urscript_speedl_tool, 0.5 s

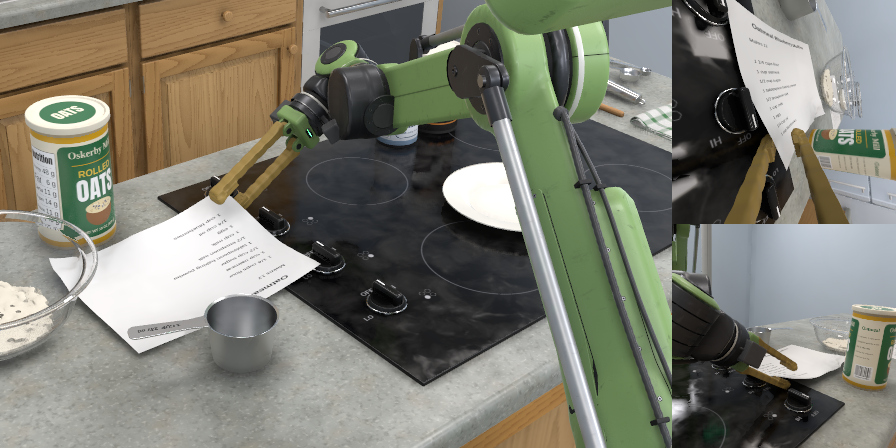R -119 693 1247, -64 54 -55, -41 -84 -35, 22. Camera 732, 2 50 86, 100 -5 0

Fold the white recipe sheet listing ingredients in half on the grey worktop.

speedl(in_tool([0.003, 0.015, -0.080, 0.31, 0.00, 0.01]), a=5)
rq_move(146)
